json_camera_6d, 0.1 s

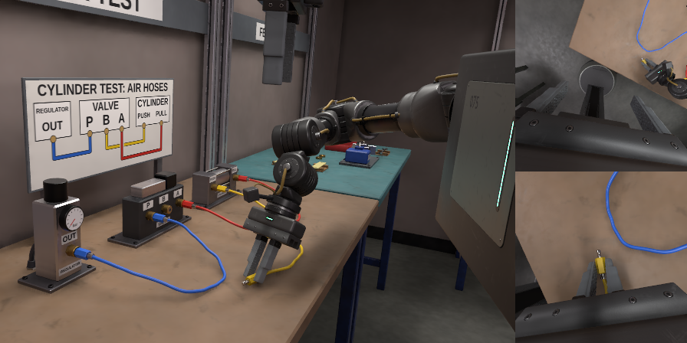R -5 196 862, -39 91 -17, -74 -20 65, 16. L 26 -117 538, -6 97 23, 16 -21 96, 110. Camera 403, 6 -97 -23
{"right": {"position": [-0.005, 0.196, 0.862], "rotation": [-0.552, -0.376, -0.745, -0.738, -0.197, 0.646], "gripper": 0.016}, "left": {"position": [0.026, -0.117, 0.538], "rotation": [-0.986, -0.095, 0.140, 0.157, -0.215, 0.964], "gripper": 0.110}}

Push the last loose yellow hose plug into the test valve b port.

{"right": {"position": [-0.004, 0.187, 0.860], "rotation": [-0.558, -0.377, -0.740, -0.732, -0.198, 0.652], "gripper": 0.000}, "left": {"position": [0.026, -0.117, 0.538], "rotation": [-0.986, -0.095, 0.140, 0.157, -0.215, 0.964], "gripper": 0.110}}
